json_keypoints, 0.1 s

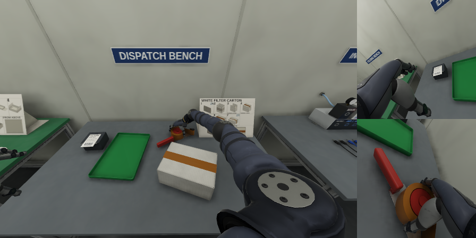R 666 -469 796, 0 2 -100, 89 46 0, 96, tips 15 -6 124, 20 113 119, 3 110 123, -13 108 121, -28 107 100. L 578 210 1079, 45 -21 -87, -85 18 -49, 96, tips 15 12 123, 21 -104 125, 4 -106 125, -13 -106 122, -28 -104 102. Base. Head -38 35. Camera 120 -54 1421, 64 -50 -58, -61 -79 0
{"right": {"points": [666.7, -471.2, 915.6, 614.6, -496.0, 795.4, 717.7, -442.7, 795.8], "thumb": [14.5, -5.6, 123.6], "index": [20.0, 113.0, 118.6], "middle": [3.1, 110.5, 123.0], "ring": [-13.4, 108.3, 120.7], "little": [-27.9, 107.1, 100.5]}, "left": {"points": [524.3, 235.4, 1183.5, 528.7, 220.7, 1051.1, 627.9, 199.9, 1107.5], "thumb": [15.3, 12.2, 122.7], "index": [21.2, -104.2, 124.7], "middle": [4.0, -106.3, 125.4], "ring": [-13.0, -106.3, 121.7], "little": [-28.2, -104.4, 102.2]}, "base": [0.0, 0.0, 0.000], "head": [-0.657, 0.619]}

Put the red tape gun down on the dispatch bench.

{"right": {"points": [666.2, -470.9, 917.2, 618.1, -493.6, 797.0, 713.4, -444.3, 797.4], "thumb": [12.3, 7.5, 125.6], "index": [20.1, 111.0, 119.6], "middle": [3.9, 103.5, 124.0], "ring": [-11.8, 103.9, 122.5], "little": [-27.8, 107.2, 100.4]}, "left": {"points": [523.8, 235.9, 1183.7, 528.3, 221.2, 1051.4, 627.4, 200.4, 1107.9], "thumb": [14.6, 11.8, 123.1], "index": [21.5, -105.9, 124.8], "middle": [4.2, -106.5, 125.3], "ring": [-13.0, -106.4, 121.6], "little": [-28.3, -104.7, 102.1]}}
